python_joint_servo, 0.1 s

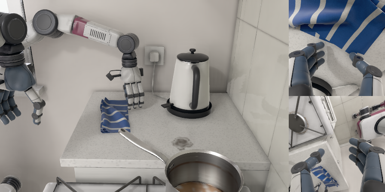R joints 150 43 81 110 122 97 82, 508 -174 1063, 0 0 -100, -96 27 0, 60, tips 0 -40 145, 23 38 147, 0 38 147, -23 38 147. L joints 142 6 21 49 -17 -72 -55, 768 189 938, 3 -8 -100, -41 91 -9, 60, tips 0 40 145, 23 -38 147, 0 -38 146, -23 -38 146. Torso joints 100. Camera 843 -807 1416, -2 91 -41, 100 2 0
right.servo_j([2.609, 0.743, 1.414, 1.914, 2.128, 1.691, 1.440])
right.gripper.move(0.060)
right.move_thumb(0.000, -0.040, 0.145)
right.move_index(0.023, 0.038, 0.147)
right.move_middle(0.000, 0.038, 0.147)
right.move_ring(-0.023, 0.038, 0.147)
left.servo_j([2.478, 0.099, 0.367, 0.863, -0.300, -1.250, -0.958])
left.gripper.move(0.060)
left.move_thumb(0.000, 0.040, 0.145)
left.move_index(0.023, -0.038, 0.147)
left.move_middle(0.000, -0.038, 0.146)
left.move_ring(-0.023, -0.038, 0.146)
torso.move(0.100)

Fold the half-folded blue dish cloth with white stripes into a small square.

right.move_thumb(0.000, -0.039, 0.145)
right.move_index(0.023, 0.038, 0.146)
right.move_ring(-0.023, 0.038, 0.146)
left.servo_j([2.477, 0.099, 0.366, 0.869, -0.302, -1.241, -0.957])
left.move_thumb(0.000, 0.039, 0.145)
left.move_middle(0.000, -0.037, 0.147)
left.move_ring(-0.023, -0.038, 0.147)
